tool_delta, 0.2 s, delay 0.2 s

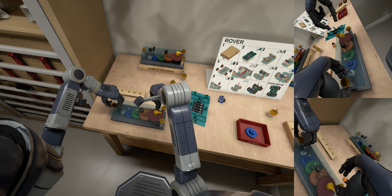R 40 521 335, 0 100 0, -22 0 97, 29, tips 15 25 124, 24 69 125, 6 69 125, -10 40 66, -22 39 60. L -167 602 375, -1 100 0, -99 -1 -12, 29, tips 15 -25 124, 24 -69 125, 6 -69 125, -10 -41 64, -22 -40 58. Base. Head 12 55. Camera 685, 0 82 57, 100 0 0

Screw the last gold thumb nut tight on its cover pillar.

R500500500500500500499t500499500i500500500m500500500r500500500l500500500 L499500498501500414501t500500500i500500500m500500500r500501502l500500501 B500500500 E500500
